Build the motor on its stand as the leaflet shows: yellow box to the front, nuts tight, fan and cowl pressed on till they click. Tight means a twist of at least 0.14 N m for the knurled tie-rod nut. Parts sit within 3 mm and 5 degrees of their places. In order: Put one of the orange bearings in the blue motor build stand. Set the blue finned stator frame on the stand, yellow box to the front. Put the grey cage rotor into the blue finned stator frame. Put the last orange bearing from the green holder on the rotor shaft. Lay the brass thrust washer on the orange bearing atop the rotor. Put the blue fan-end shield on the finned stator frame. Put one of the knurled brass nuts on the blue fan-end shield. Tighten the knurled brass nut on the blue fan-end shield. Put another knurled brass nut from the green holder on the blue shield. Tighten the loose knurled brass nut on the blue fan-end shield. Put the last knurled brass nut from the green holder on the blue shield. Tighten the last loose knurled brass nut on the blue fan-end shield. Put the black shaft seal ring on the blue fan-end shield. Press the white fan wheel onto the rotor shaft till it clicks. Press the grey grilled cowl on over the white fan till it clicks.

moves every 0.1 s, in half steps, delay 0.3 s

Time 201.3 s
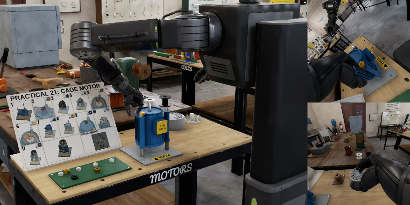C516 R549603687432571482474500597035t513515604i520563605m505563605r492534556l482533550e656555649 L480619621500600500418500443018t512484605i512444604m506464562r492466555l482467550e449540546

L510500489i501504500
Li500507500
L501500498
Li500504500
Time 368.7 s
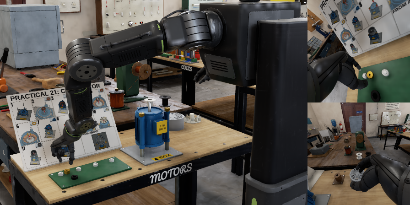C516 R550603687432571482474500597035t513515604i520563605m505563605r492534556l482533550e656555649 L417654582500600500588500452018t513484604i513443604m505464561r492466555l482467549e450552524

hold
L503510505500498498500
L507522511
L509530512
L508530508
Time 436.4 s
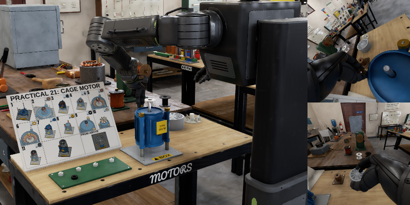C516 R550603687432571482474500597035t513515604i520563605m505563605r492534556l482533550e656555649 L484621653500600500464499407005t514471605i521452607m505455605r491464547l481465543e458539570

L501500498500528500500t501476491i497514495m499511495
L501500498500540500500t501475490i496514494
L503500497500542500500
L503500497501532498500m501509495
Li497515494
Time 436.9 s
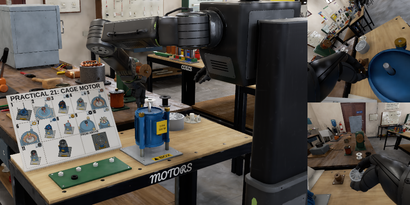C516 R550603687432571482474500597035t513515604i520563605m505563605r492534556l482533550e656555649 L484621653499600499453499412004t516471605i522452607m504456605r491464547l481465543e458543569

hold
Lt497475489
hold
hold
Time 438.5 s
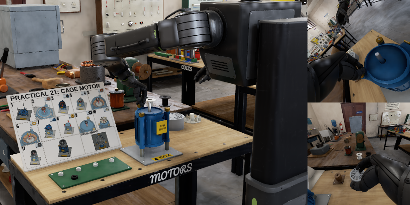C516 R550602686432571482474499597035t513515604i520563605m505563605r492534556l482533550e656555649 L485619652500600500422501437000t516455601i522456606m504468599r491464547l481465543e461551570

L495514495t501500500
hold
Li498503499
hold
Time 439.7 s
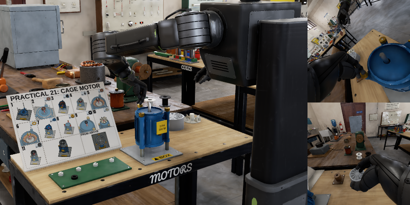C516 R550603687432571482474500597035t513515604i520563605m505563605r492534556l482533550e656555649 L484618654500600500423500437000t513451599i520462603m504465601r491464547l481465543e460549571

L500466498500470500500i500499500
L500472498500458500500i500499501r500500501
L500476498500456500500t500506503i500499501r500501501l500501501e488458491
L499486496500468500500m501495503r500501501l500501501e493466496
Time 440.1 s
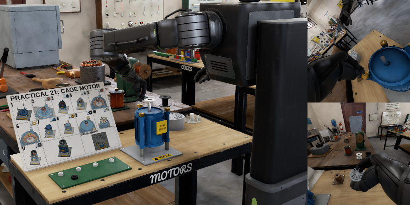C516 R550603687432571482474500597035t513515604i520563605m505563605r492534556l482533550e656555649 L484614653500600500427500431000t513454600i519462603m504465601r491464548l482465544e458546569

Lr500501501
Lt500506503r500500501l500500501
Lr500500502l501500501
Lt500507502i499500500l501500502
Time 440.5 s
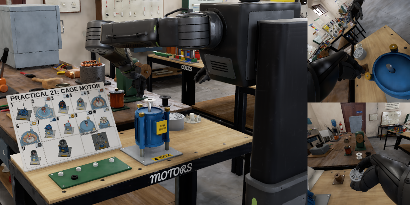C516 R550603687432571482474500597035t513515604i520563605m505563605r492534556l482533550e656555649 L484611653500600500442499418000t513454601i520460605m504465601r491465549l482466545e457540567

Lt500507502i500499500m501494503r500501502
L501498498i499500500r500501502l500501502
Lt500505502i500501499m501495503r500500501l500500501
L495492487500494500500i500501500l500500499
L483480469502484500500r500500499
L467476446502472500500r500500499
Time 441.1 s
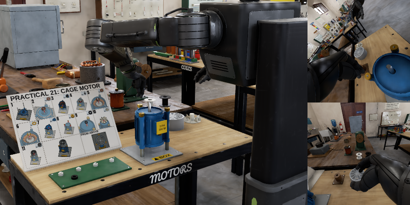C516 R550603687432571482474500597035t513515604i520563605m505563605r492534556l482533550e656555649 L484611653500600500443499418000t513455601i519460605m504465601r491466552l482467547e457540567

L454488426502462500500i499501500
L447500414500458500500t500506503
L446508410500456500500l500500501e475468420
L446506410500456500500i499500500m501494504e479478419
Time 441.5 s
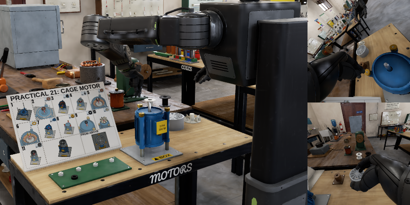C516 R550603687432571482474500597035t513515604i520563605m505563605r492534556l482533550e656555649 L480608646499600501454500411000t513455601i520460605m504465601r491466551l482466546e453534559

L449506411501456498500t500506503r500500501e482492412
L449506413501456498500r500500502l501500501e486506405
L449506411502454500500t500507503e489518402
L449506411500454500500i500501500m501493504r500500502l500500502
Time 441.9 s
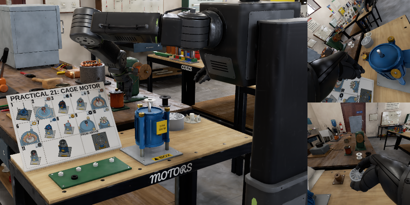C516 R550603687432571482474500597035t513515604i520563605m505563605r492534556l482533550e656555649 L470609632499600501478501402000t513455602i520459605m504465601r491466552l482466547e448530545

L447504414500454500500
L447508414500456500500
L447506414500456500500
L447506414500456500500l501501500
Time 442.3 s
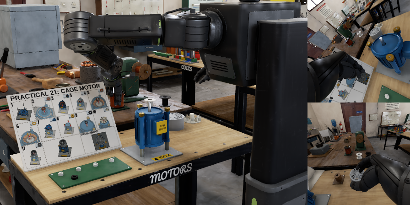C516 R550603687432571482474500597035t513515604i520563605m505563605r492534556l482533550e656555649 L461610617500600502505502400000t513455602i520458605m504465601r491466554l482467549e447533527

L447506414500454500500
L447506414500454502500
L447506412500454502500
L447504414500456502500
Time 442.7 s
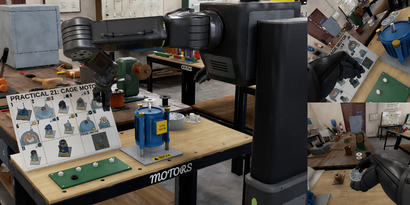C516 R550603687432571482474500597035t513515604i520563605m505563605r492534556l482533550e656555649 L452611603499600502531502405000t513455602i520458605m505465601r492466554l482467549e450536512

L447506414502456500500
L457504430500464500500t500507502
L475502454500476500500
hold
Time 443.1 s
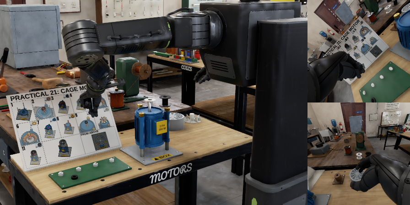C516 R550603687432571482474500597035t513515604i520563605m505563605r492534556l482533550e656555649 L443612588498600503555503416000t513455602i520458605m505465601r492466554l482467549e455537499

L499500494m501494503
hold
Lt500506502
hold
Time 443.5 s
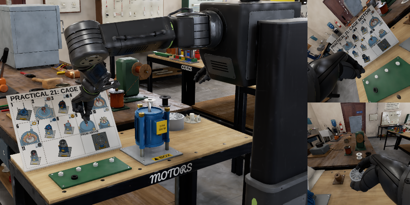C516 R550603687432571482474500597035t513515604i520563605m505563605r492534556l482533550e656555649 L439613583498600503563503423000t513455602i520459605m504465601r492466554l482467549e456536495

hold
L504498499l500499499
L504498501r500500499
Lt500505502
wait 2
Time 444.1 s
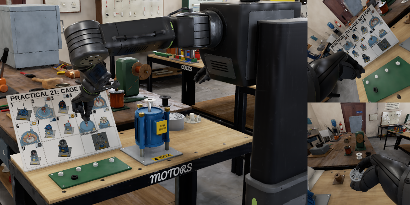C516 R550603687432571482474500597035t513515604i520563605m505563605r492534556l482533550e656555649 L439613583498600503563503423000t513455601i520459605m504465601r492466554l482467548e456537495

hold
Lm500497502
Lt500511504i501494502m500498501
Lt500522506i501480504m499504490
Lt499538505i496462501m500504475r500500501
Lt499548501i495461498m500499467l500500501
Lt500531498i495476497m501494475r500500502
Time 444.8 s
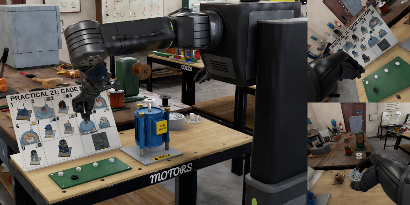C516 R550603687432571482474500597035t513515604i520563605m505563605r492534556l482533550e656555649 L440613583498600503563503423000t513458603i521453607m504467598r492466553l482467548e456537495

Lt500522496i495484496
Lm501497497l500500501
Lm501499499
Ll500501501
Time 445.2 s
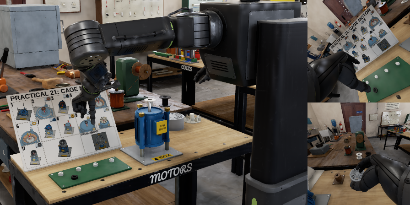C516 R550603687432571482474500597035t513515604i520563605m505563605r492534556l482533550e656555649 L440613583498600503563503423051t513505605i515416606m504465564r492466555l482467549e456537495

L500504498t500493501i499502501
L487532489t500490499i499508500
L473570480t500487494i500511495
L460598470t500487488i500512489
L455610467t500489488i500510487
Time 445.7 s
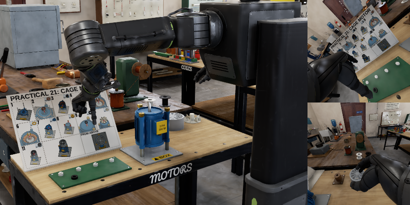C516 R550603687432571482474500597035t513515604i520563605m505563605r492534556l482533550e656555649 L439613583498600503563503423055t513506604i512414605m505464563r492466556l482467550e456537496

L457612465t501489493i501510492
L457610467t500498499i500500501e484532547
L462604470t500497499i500503499m500500498r500500498l501499498e487538548
L469596474t500497499m500499500r500501500l501500500e489544550
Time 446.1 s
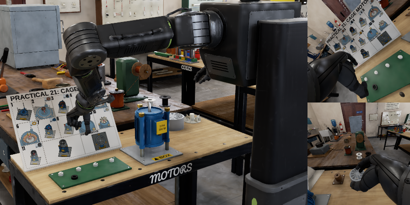C516 R550603687432571482474500597035t513515604i520563605m505563605r492534556l482533550e656555649 L433629579498600503563503423030t513490592i513431593m505464563r492466556l482468550e454540501

L482584484t500497499i500500499m500500499r500500499l500500499
L492572492t500500499i500502500m500500501r500500501l500500501
L499548496
Lt500500499i501504499m500500499r500500499l500500499
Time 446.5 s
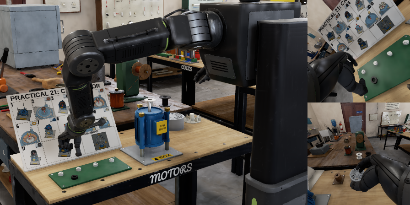C516 R550603687432571482474500597035t513515604i520563605m505563605r492534556l482533550e656555649 L426647574498600503563503422024t513485591i513435591m505463562r492466555l482467550e452547509

Lt500501500m499500500r500500501l501500500
Lt500500501r500500501l501500500
Lt500499500i500502499m500500499r500500499l500500499
Lt500499500i499500500m501500500r500500499l499500500
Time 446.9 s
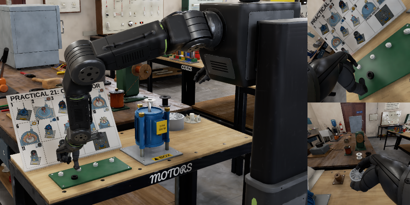C516 R550603687432571482474500597035t513515604i520563605m505563605r492534556l482533550e656555649 L426655573498600503563503423022t513485590i514437591m505463562r492466555l482467549e452551512

Li500499501r500500501l500500501
Li500499501m500500501r500500501
L502506500t500499500
L505520503500502500500
L510534506
L510542508
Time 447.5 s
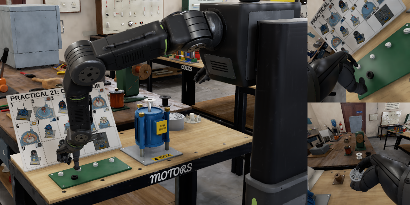C516 R550603687432571482474500597035t513515604i520563605m505563605r492534556l482533550e656555649 L426655573498600503563503423021t513484590i514437592m505464562r492466556l482467550e452551512

L510542506
L507538503
L504532501
L504526499
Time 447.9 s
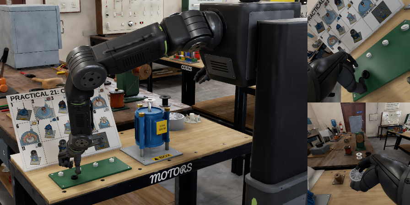C516 R550603687432571482474500597035t513515604i520563605m505563605r492534556l482533550e656555649 L427662575498600502563503422020t513484590i514437592m505463562r492466556l482467550e453557515

L501518498
L502510500
L501504498
hold
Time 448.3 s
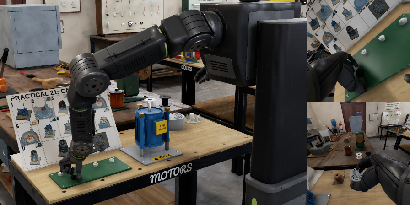C516 R550603687432571482474500597035t513515604i520563605m505563605r492534556l482533550e656555649 L427666575498600503563503422020t513484590i514437592m505463562r492466556l482467550e454561516

hold
Lt501495500i500505500
hold
Li501505500
L500502500i501505500
Li500505500
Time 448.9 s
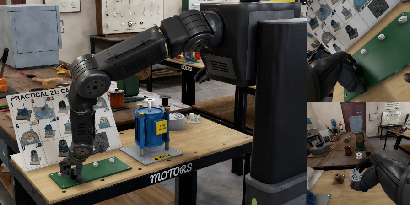C516 R550603687432571482474500597035t513515604i520563605m505563605r492534556l482533550e656555649 L427667575498600503563503422017t513481590i514440591m505463562r492466556l482467550e454561516

Lt500498500i500505500
Lt500501500i500501500
Lt500498500i500502499m500500498r500500498l500500498
Lt500497499m500500497
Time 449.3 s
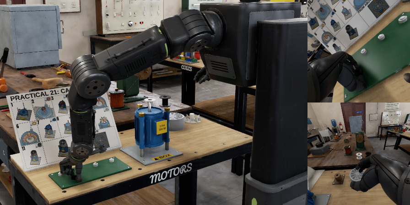C516 R550603687432571482474500597035t513515604i520563605m505563605r492534556l482533550e656555649 L427667575498600503563503422011t514479590i515446591m505464562r492466556l482467550e454562517

Lt501496500i501504499r500500497
Lm500500497l501500498
Li501505499r500500498
hold
Lt500497499m500500497r500500498l500500498
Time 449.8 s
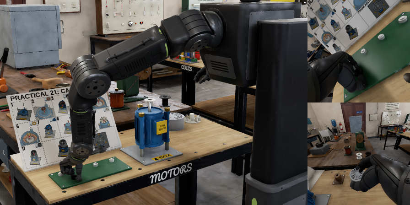C516 R550603687432571482474500597035t513515604i520563605m505563605r492534556l482533550e656555649 L427667575498600503563503422010t514477590i515445591m505463559r492466553l482467548e454562517

L500498500
L502484500
L502468500m500499499r500499498l500499499
L506446501500504500500
L511428504500510500500
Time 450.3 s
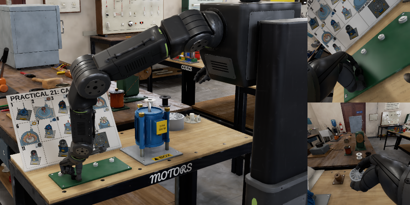C516 R550603687432571482474500597035t513515604i520563605m505563605r492534556l482533550e656555649 L427667575498600503563503422010t514477590i515445592m505463555r492466550l482467546e454561516

L521406512500522500500
L531388519500532500500
L538374524500538500500
L541370525500542498500
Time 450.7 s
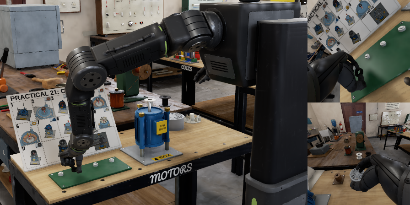C516 R550603687432571482474500597035t513515604i520563605m505563605r492534556l482533550e656555649 L428656576498600502559503419011t514477590i515445592m505462555r492466549l482466545e452553512

L541368525500542498500e509434451
L544370529501542498500e514456447
L551382535501544498500e518476453
L559396544501544498500e513488474
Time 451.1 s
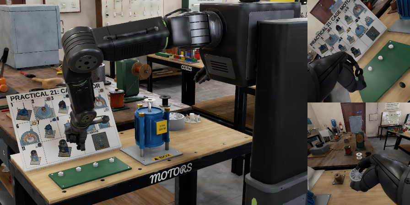C516 R550603687432571482474500597035t513515604i520563605m505563605r492534556l482533550e656555649 L434634580498600502539503408011t514477590i515445592m505462555r492466549l482466545e452539505

L571420557500540498500e497494507
Re500500500 L579442574500534498500e485500534
L590464586500532498500
L596480595500530498500
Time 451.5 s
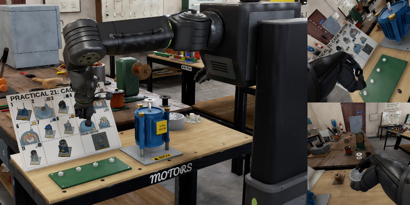C516 R550603686432571482474500597035t513515604i520563605m505563605r492534556l482533550e656555649 L443616587499600503516503401011t514477590i515445592m505462555r492466549l482466545e455536499

L599486598502528500500
L601488598502528500500
L601488598502528500500
L601488598502528500500e487502620
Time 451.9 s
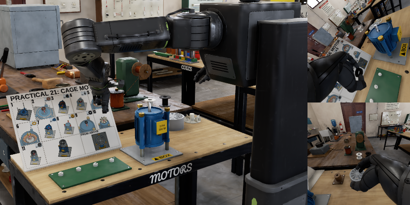C516 R550603687432571482474500597035t513515604i520563605m505563605r492534556l482533550e656555649 L459612602500600502498502400011t514477590i515445592m505462555r492466549l482466545e450536511

L599490598502528500500e495500628
L599490598502528500500e504498631
L598490596502528500500e511496629
L595492593502526500500
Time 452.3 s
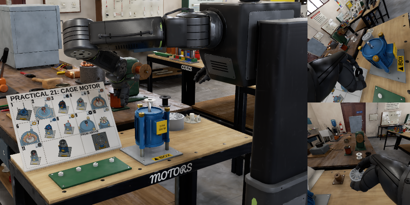C516 R550603687432571482474500597035t513515604i520563605m505563605r492534556l482533550e656555649 L475610619500600503482503402011t514477590i515445592m505462555r492466549l482466545e447537531

L577510575502522500500
L553528551502514500500
L526530525
hold
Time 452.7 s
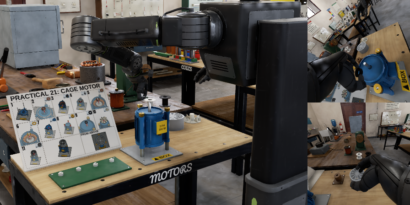C516 R550603687432571482474500597035t513515604i520563605m505563605r492534556l482533550e656555649 L491609635501600502467503406011t514477590i515445592m505462555r492466549l482466545e450536551

hold
hold
hold
hold
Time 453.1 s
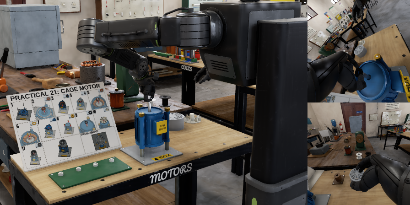C516 R550603687432571482474500597035t513515604i520563605m505563605r492534556l482533550e656555649 L494613638501600503464503407011t514477590i515445592m505462555r492466549l482466545e452539556

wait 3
L499498496
hold
hold
L500500498
hold
hold
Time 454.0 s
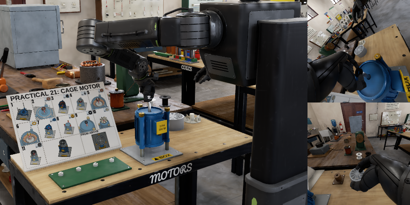C516 R550603687432571482474500597035t513515604i520563605m505563605r492534556l482533550e656555649 L494613638501600503464503407011t514477590i515445592m505462555r492466549l482466545e452539556

L501500498
L501504498
L501510498
L501512498
L501514498
L501514498
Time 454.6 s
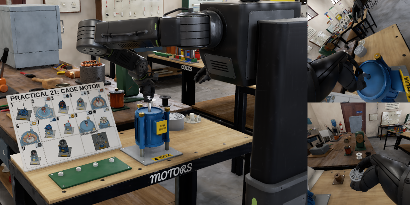C516 R550603687432571482474500597035t513515604i520563605m505563605r492534556l482533550e656555649 L494614638501600503464503407011t514477590i515445592m505462555r492466549l482466545e452540556

L501514498497500497500
L500514498493502487500
L498514499491502478500
L496514499489500472500
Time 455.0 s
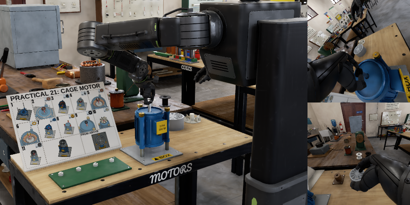C516 R550603687432571482474500597035t513515604i520563605m505563605r492534556l482533550e656555649 L494617638502600503464503407011t514477590i515445592m505462555r492466549l482466545e452541557

L496514501491500471500t499498499r499499499l500499499
L496512501492500475500t499499499i500504498r500499500
L498512500494500483500t499498499m500500501e504530501
L498514499498500490500i501505498e502518501
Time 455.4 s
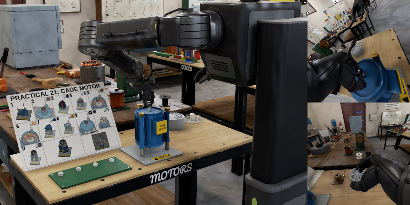C516 R550603687432571482474500597035t513515604i520563605m505563605r492534556l482533550e656555649 L495619638516599497464503407011t515477591i515446592m505462555r492465549l482466544e453541558

L498514499
L498514499m500500499r499500499
L500514498500500500500
L500514498
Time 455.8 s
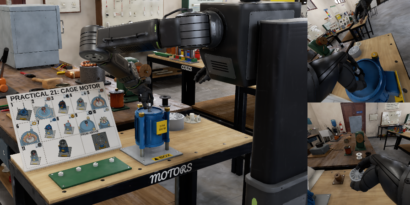C516 R550603687432571482474500597035t513515604i520563605m505563605r492534556l482533550e656555649 L495622638523597494464503407011t515478591i515446592m505462555r492465549l482465544e453545558

L500512498
hold
hold
hold
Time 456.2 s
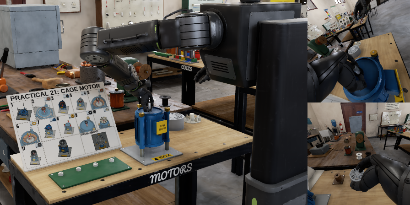C516 R550603687432571482474500597035t513515604i520563605m505563605r492534556l482533550e656555649 L495624638524597494464503407011t515478591i515446592m505462554r491465548l482465544e453546558

hold
Lt499498499i500503499
Lt500499500i500501500
Lt500501500i500499500
Lt500502500i500498500
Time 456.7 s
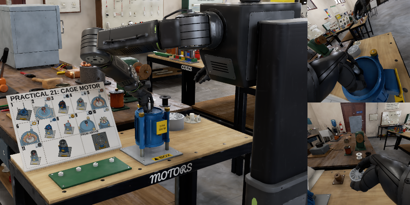C516 R550603687432571482474500597035t513515604i520563605m505563605r492534556l482533550e656555649 L495624638524597494464503407011t515478591i515446592m505462554r491465548l482465544e453546559

Lt499503500i500498500
Lt499503500i500497500
Lt499506500i499492500m500501503r500501502l500501502
Lt499504500m500500505r500501504l500501503
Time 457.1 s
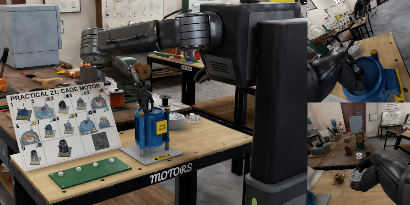C516 R550603687432571482474500597035t513515604i520563605m505563605r492534556l482533550e656555649 L494624638524597494464503407014t515480591i515444592m505462554r491465548l482465544e453547558

Lm500500505r500501505l500501504
Li499499499m500500504r500501505l501501504
Lm500501503
hold
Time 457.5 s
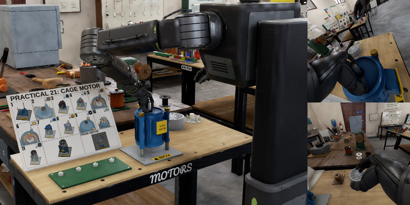C516 R550603687432571482474500597035t513515604i520563605m505563605r492534556l482533550e656555649 L494624638523597494464503407023t514485591i514436592m505463559r491466552l482466547e453546558

Lm500500501l500500501
hold
hold
hold
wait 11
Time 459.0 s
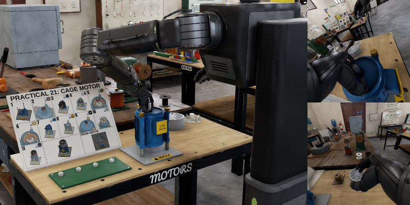C516 R550603687432571482474500597035t513515604i520563605m505563605r492534556l482533550e656555649 L494624638523597494464503407022t514485591i513436591m505463562r491467555l482467550e453546558

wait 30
R499496504505494495500 L501454498
R497496513509488488500 L500412498
R496494517512484483500 L497382495e484434477
R494494518512482481500 L493386489500498498500e485436471
R494494520512482481500 L483406481501488494500
R494494520512482481500 L471430474502474489500
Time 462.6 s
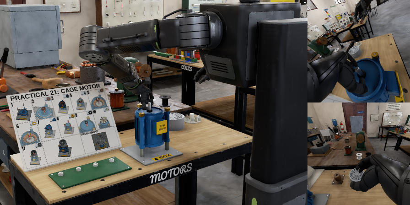C516 R550603688435574481470498595035t513515604i520563605m505563605r492534556l482533550e655554651 L494616639523597494464503407022t514485591i513436591m505463562r491467555l482467550e452540556

R494494520514482482500 L459452464503464485500
R494494520514482482500 L454468459502458483500
R494494520514482480500 L451478456502456483500
R494494520514482480500 L451480456504456483500
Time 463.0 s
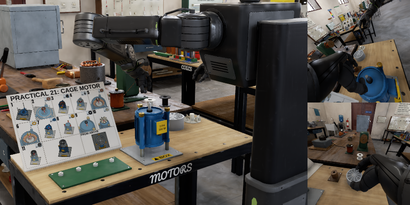C516 R549602692446582480460495591035t513515604i520563605m505563605r492534556l482533550e651552654 L491601636527596497473505404022t514485591i513436591m505463562r491467555l482467550e449532548

R494494520512482481500 L450482454504458483500
R494494520512482483500 L450482454504458483500
R496496519512482481500 L452484454503458485500e502496428
R496496519514482480500 L452484454503456485500
